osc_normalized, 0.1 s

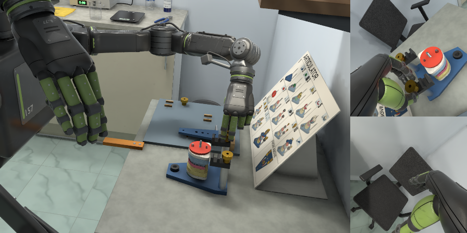R 357 -309 379, 0 0 -100, 86 -51 0, 96, tips 15 -12 123, 21 106 124, 4 106 125, -13 107 122, -28 104 102. L 571 137 123, 1 0 -100, -3 100 0, 20, tips 16 -29 124, 25 -65 126, 6 -65 125, -10 -42 56, -22 -41 51. Base. Camera 583 -726 645, -16 85 -49, 97 22 7

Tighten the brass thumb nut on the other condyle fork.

[0.000, 0.000, 0.000, 0.000, 0.000, 0.000, -1.00, 0.000, 0.000, 0.000, 0.000, 0.000, 0.000, 0.000, 0.000, 0.000, 0.000, 0.000, 0.000, 0.000, 0.000, 0.000, 0.000, 0.000, 0.000, 0.000, -0.001, -0.158, 0.88, 0.000, 0.000, 0.000, 0.000, 0.000, 0.000, 0.000, 0.000, 0.000, 0.000, 0.000, 0.000, 0.000, 0.000, 0.000, 0.000, 0.000, 0.000]
